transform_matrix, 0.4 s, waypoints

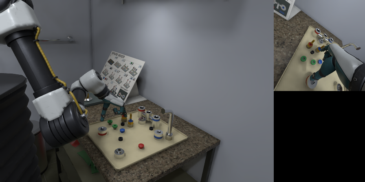R 298 -424 71, 0 1 -100, 43 -90 -1, 71, tips 15 -12 123, 15 105 124, 6 43 75, -10 40 66, -21 39 59. Base. Camera -500 -508 512, 93 -2 -36, 0 -100 5
matrix: 0.901 0.434 0.000 0.298 0.434 -0.901 0.008 -0.424 0.003 -0.007 -1.000 0.071; gripper: 0.071; thumb: 0.015 -0.012 0.123; index: 0.015 0.105 0.124; middle: 0.006 0.043 0.075; ring: -0.010 0.040 0.066; little: -0.021 0.039 0.059
base: 0.000 0.000 0.000

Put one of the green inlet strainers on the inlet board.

matrix: 0.901 0.434 0.002 0.298 0.434 -0.901 0.001 -0.425 0.002 0.000 -1.000 0.058; gripper: 0.037; thumb: 0.015 0.012 0.125; index: 0.015 0.081 0.126; middle: 0.006 0.043 0.074
base: 0.000 0.000 0.001
